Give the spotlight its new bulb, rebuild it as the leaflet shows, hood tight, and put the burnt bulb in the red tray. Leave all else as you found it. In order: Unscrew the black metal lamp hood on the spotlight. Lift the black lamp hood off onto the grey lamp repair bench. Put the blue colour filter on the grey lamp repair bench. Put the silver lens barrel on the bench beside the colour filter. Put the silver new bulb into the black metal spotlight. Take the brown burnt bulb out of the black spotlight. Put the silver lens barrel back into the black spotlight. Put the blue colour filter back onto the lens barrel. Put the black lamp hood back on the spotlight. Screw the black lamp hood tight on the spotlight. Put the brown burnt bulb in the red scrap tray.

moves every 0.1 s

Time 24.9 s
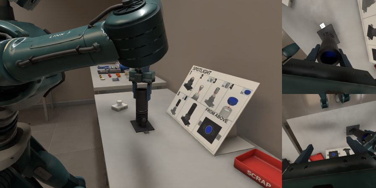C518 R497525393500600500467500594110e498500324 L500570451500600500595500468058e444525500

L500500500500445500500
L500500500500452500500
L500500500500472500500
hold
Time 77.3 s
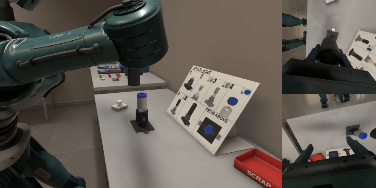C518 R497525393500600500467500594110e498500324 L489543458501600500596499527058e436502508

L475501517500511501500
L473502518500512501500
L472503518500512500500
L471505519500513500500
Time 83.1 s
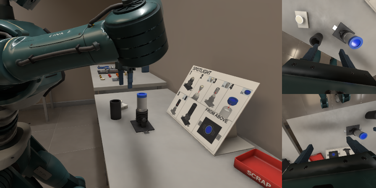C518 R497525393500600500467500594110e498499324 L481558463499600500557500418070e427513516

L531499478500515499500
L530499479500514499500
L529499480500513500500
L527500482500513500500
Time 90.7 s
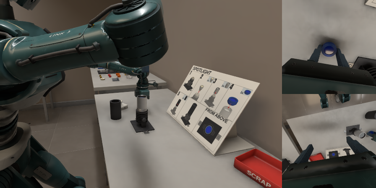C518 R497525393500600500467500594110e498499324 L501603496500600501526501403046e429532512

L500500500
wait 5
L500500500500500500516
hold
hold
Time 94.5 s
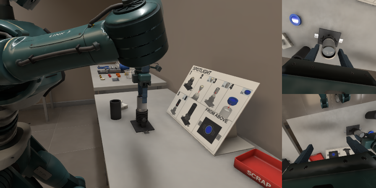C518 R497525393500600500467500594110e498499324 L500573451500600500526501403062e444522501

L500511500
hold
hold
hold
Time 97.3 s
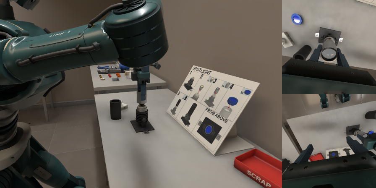C518 R497525393500600500467500594110e498499324 L499569451500600500526500403047e444520501

L500494500
L500494500
L500494500
L500494500
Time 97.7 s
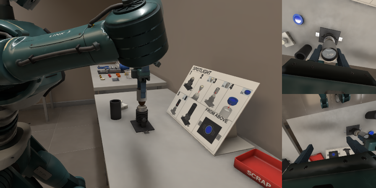C518 R497525393500600500467500594110e498499324 L499566451500600500526500403047e444519501

L500494500e500495500
L500494499e500495500
L500495499e500496500
L500496500e500497501
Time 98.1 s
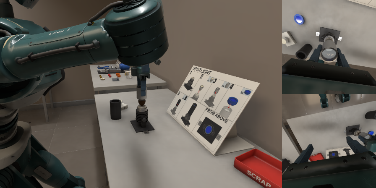C518 R497525393500600500467500594110e498499324 L499564451500600500526500403047e444517501

hold
hold
hold
L499500501
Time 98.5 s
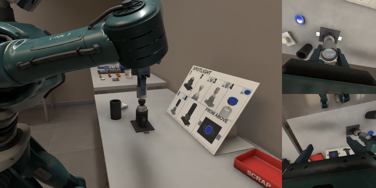C518 R497525393500600500467500594110e498500324 L499563451500600500526500403047e444516501

L498498506
L495495512
L492496518
L490499523
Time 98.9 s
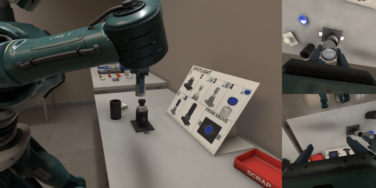C518 R497525393500600500467500594110e498500324 L497562456500600500526500403047e441516505

L489500526
L488500529
L487501531
L486503532
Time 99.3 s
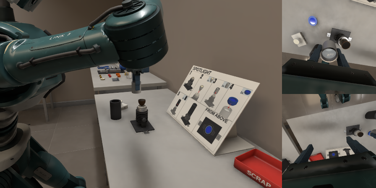C518 R497525393500600500467500594110e498500324 L492562468500600500526500403047e432516513

L487508532
L488513531
L490520525
L492527519
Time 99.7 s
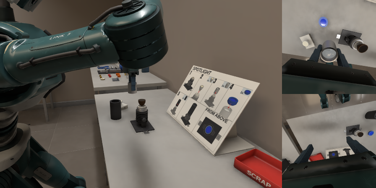C518 R497525393500600500467500594110e498500324 L486568481500600500526500403047e422519519

L495532511
L498534504
L500533500
L500531499
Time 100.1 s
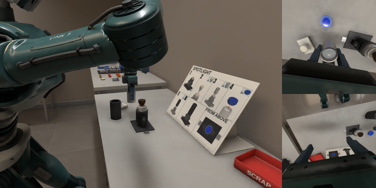C518 R497525393500600500467500594110e498500324 L485582484500600500526500403047e419525520

L500529500
L501527500
L500523500
L499518500
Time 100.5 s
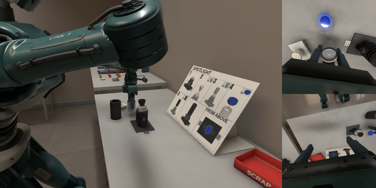C518 R497525393500600500467500594110e498500324 L485594484500600500526500403047e420530519

L499510500
hold
hold
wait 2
L500501501
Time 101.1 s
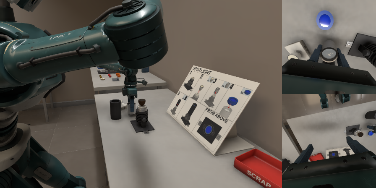C518 R497525393500600500467500594110e498500324 L485597484500600500526500403047e419531519

L500502501
L500503500
L500504500
L500504500
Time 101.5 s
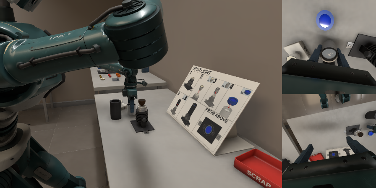C518 R497525393500600500467500594110e498500324 L485598484500600500526500403047e419531519

L500504500
L500504500
L500504500
L500504500
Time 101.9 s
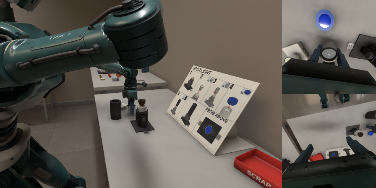C518 R497525393500600500467500594110e498500324 L485600484500600500526500403047e419532518

L500500500
hold
hold
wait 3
L500500500500500500514
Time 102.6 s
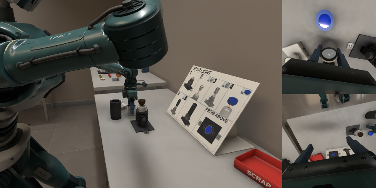C518 R497525393500600500467500594110e498500324 L485600484500600500526500403047e419532518

hold
hold
hold
hold
hold
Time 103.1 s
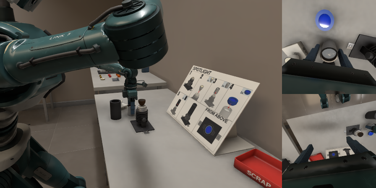C518 R497525393500600500467500594110e498500324 L485600484500600500526500403061e419532518

R500504507500500500460e500495504 L500495500
R500508515500500500460e500491508 L500489500
R501511519500500500460e500490511 L500486500500501500500
R501513521500500500464e500490513 L500484500500503500500
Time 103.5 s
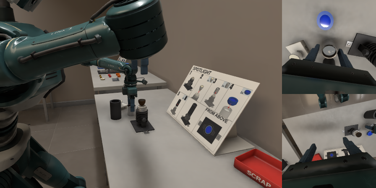C518 R497529400500600500467500594084e498497327 L485595484500600500525500403061e419531519

R501514524e500488517 L500482499500508500500
R501515526e501492519 L499481500500512500500
R501517527e502498522 L497481502500513500500
R502518528 L494482505500514501500
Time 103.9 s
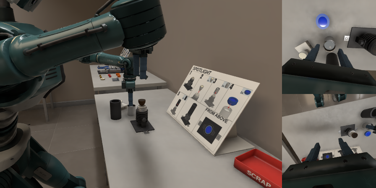C518 R497536411500600500467500594062e498494336 L484587485500600501507501400061e418527520

R503518530 L491487511500515500500
R502519532 L487493516500516500500
R502520534 L485497518500516500500
R502520534 L485498519500516500500
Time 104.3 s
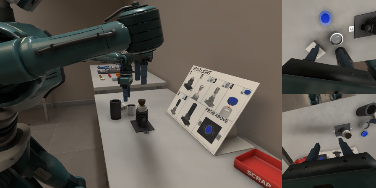C518 R498545426500600500467500594062e499497349 L478584492500600501483501401061e411525523

R502521533 L484500518500516501500
R502521533 L483500518500516501500
R502520532 L484500517500516500500
R502520532 L485501517500516500500
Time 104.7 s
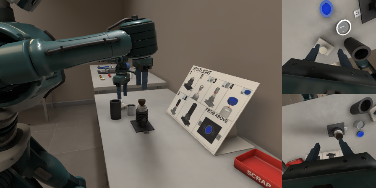C518 R499554440499600500467500594062e497502364 L471584499500600501459501409061e402523526

R502521529 L486505516500515500500
R502522526 L488510514500514500500
R501524519 L492515509500514500500
R500526512 L496518505500513500500
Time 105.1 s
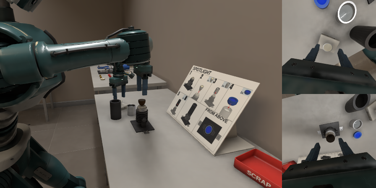C518 R500564450500600500467500594062e494507375 L467589504501600500440501420061e396524527

R500526506 L498518502500512500500
R500525502 L499516500500511501500
R500522500 L500514500
R501519500 L500512501500502500500
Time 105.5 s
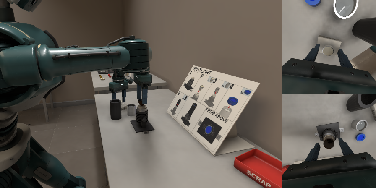C518 R500574451500600500467500594062e494513376 L466596505500600500431500428061e396526527

R500511500 L500507500
hold
hold
L500500500
R501500500500500500494 L500500500500500500494
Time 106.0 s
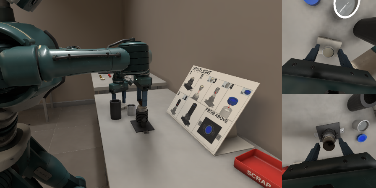C518 R500576451500600500467500594062e494515376 L466597505500600500430500428061e396526527

L501500501
L501500501500500500494
hold
L500500500500500500494
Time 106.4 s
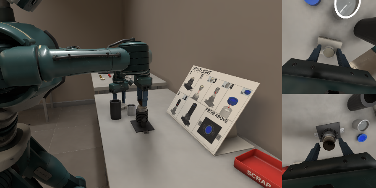C518 R500576451500600500467500594057e494515376 L467597505500600500430500428050e396527527

R500500500500500500494
L500500500500500500494
R500500499500500500494
L500500500500500500494
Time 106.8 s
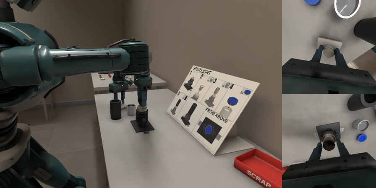C518 R500576451500600500467500594045e494515376 L467597505500600500430500428038e396527527

R500500500500500500494
L500500500500500500494
R500500500500500500494
R500500500 L500500500500500500494
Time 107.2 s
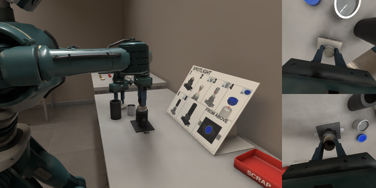C518 R500576451500600500467500594035e494515376 L467597505500600500430500428034e396527527

R500500500500500500494
hold
R500500500500500500494
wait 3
R500499500
R500497500
R500495500
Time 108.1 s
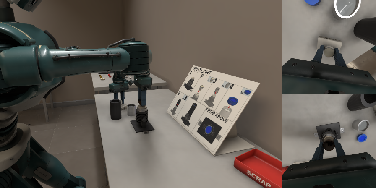C518 R500576451500600500467500594034e494515376 L467597505500600500430500428034e396527527

R500493500
R499495500
R500495500
R500494500
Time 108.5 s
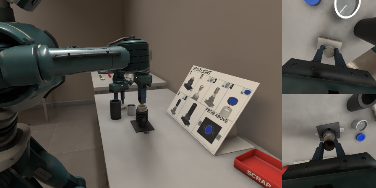C518 R500574451500600500467500594034e494513376 L467597505500600500430500428034e396527527

R500494500
R500494500
R501494500
R501495500
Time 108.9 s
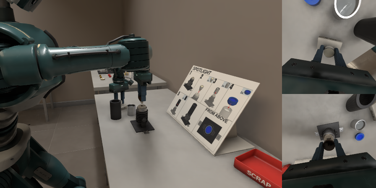C518 R500571451500600500467500594034e494512376 L467597505500600500430500428034e396527527

R500497500
hold
hold
R500498500
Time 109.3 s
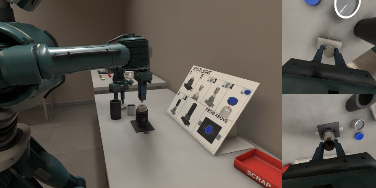C518 R500570451500600500467500594034e494511376 L467597505500600500430500428034e396527527

R500491499 L500499500
R501483497 L501498500
R503480492 L501497500
R505480487 L500497500
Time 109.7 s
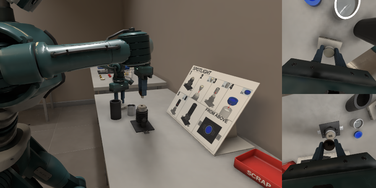C518 R501563449500600500467500594034e494508374 L467596505500600500430500428034e397526527

R509483480 L500497500
R511486474 L500497501
R513487471 L500497500
R514487470 L500496500
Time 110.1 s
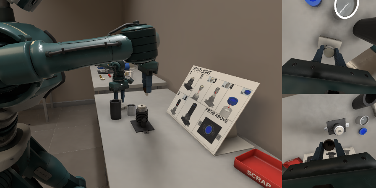C518 R506557437500600500467500594034e498505364 L467595505500600500430500428034e396526527

R514486469 L500496500
R514485469e504491472 L501496501
R514485468e502489470 L501497500
R515486467e501491470 L500497500
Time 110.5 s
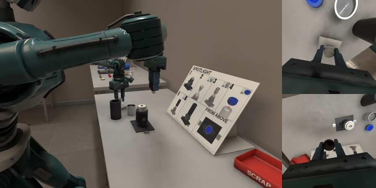C518 R512550423500600500467500594034e500501351 L467593505500600500430500428034e396525527

R515485467e501496472 L500496500
R514484468e500497474 L500496500
R514485469e498494475 L500497500
R514485470 L499497500
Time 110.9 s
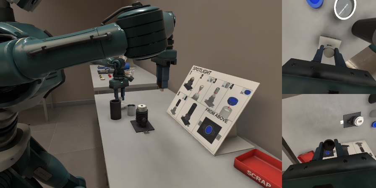C518 R519543409500600500467500594034e499499339 L467592505500600500430500428034e396525527

R514486472 L499496500
R513486474 L500496499
R511488476 L501497500
R509489478 L501498500
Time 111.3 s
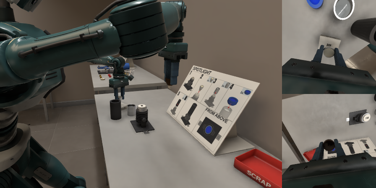C518 R524538398500600500467500594034e498497330 L467590505500600500430500428034e396525527

R508491480 L500498500
R507492483 L500498500
R505496490
R502499496
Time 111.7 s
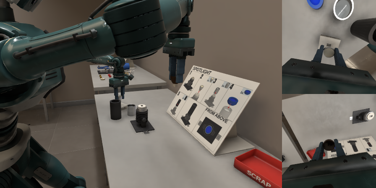C518 R527535392500600500467500594034e497497325 L467589505500600500430500428034e396524527

hold
hold
L501492498500496500500
L502484496500493500500
L503479495500491500500
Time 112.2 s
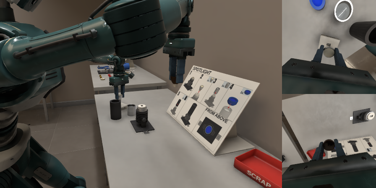C518 R527535392500600500467500594034e497497325 L467586505500600500434500425034e396524527

L503477493500490500500e505490500
L505475490500489500500
L507474488500488500500
R500500500 L511476483500487500500
